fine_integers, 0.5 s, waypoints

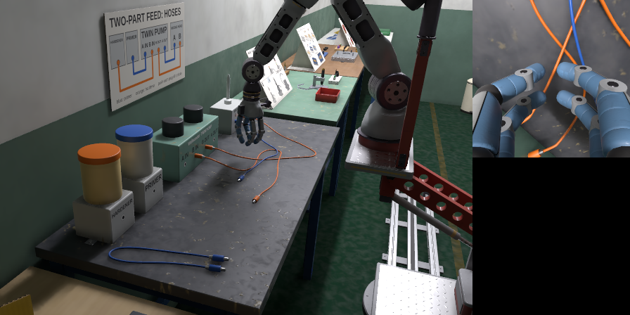R 719 151 82, 0 1 -100, -85 52 0, 12, tips 18 -14 146, 18 14 147, -18 14 147, -18 -14 147. Base. Camera 280 1584 654, 29 -87 -39, -94 -33 4
71917,15117,8215,-15328,27358,131,1205,1806,-1365,14639,1842,1439,14654,-1842,1400,14687,-1842,-1434,14694,0,0,0

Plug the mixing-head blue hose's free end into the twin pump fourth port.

68980,25563,5866,-20534,23860,52,1171,1806,-1363,14643,1842,1408,14643,-1842,1389,14691,-1842,-1424,14698,0,10,0
